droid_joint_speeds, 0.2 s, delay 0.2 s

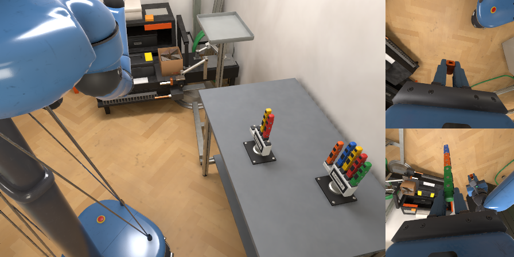R joints -41 44 86 13 -109 -28, 515 229 1150, 11 38 -92, -97 24 -2, 22. L joints 29 9 101 -1 -110 61, 435 419 916, 0 3 -100, -100 0 0, 19. Torso joints 750. Base. Camera -242 -681 1770, 59 37 -72, 54 -84 1

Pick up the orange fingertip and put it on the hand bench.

[-0.01, 0.00, 0.00, -0.01, 0.00, 0.01, 1.00, 0.01, 0.00, 0.01, 0.01, 0.00, -0.01, 1.00, 0.000, 0.026, -0.005, -0.05]
